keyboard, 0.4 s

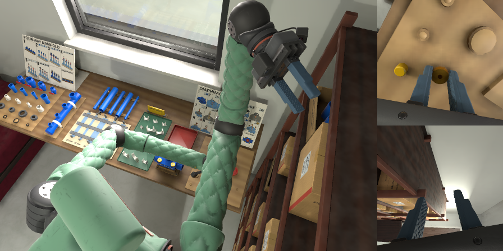R 216 391 313, 41 13 -90, 19 -98 -5, 40. L 116 1464 581, 0 100 0, -5 0 100, 24. Base. Camera 1482, 1 84 55, 100 -1 0

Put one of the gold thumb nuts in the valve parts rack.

L> a1 f1 z15
